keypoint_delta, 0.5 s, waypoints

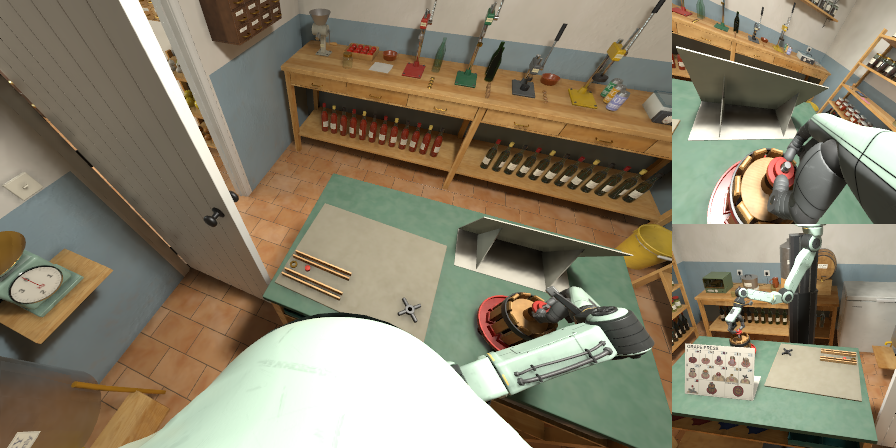R 584 736 245, -13 98 13, 83 4 56, 13, tips 23 33 129, 23 77 131, 8 54 75, -14 52 67. Base. Camera 944, 0 80 60, 100 0 0

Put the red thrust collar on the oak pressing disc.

R499530500511500508490499494t500512495i502487494m500500500r500500500 B500500500
